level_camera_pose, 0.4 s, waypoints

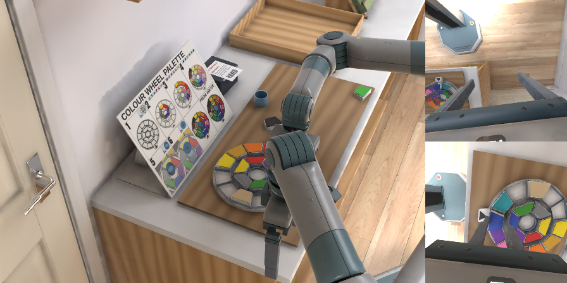R 192 1238 1169, 0 100 0, -90 0 45, 40. L 114 968 724, 0 100 0, -38 0 -93, 128. Base. Camera 1302, -2 68 73, 100 3 0
R548810542500600500410500545040 L529742431500600500462500407128 B500500500

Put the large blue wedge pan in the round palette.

R548811542500600500411500545032
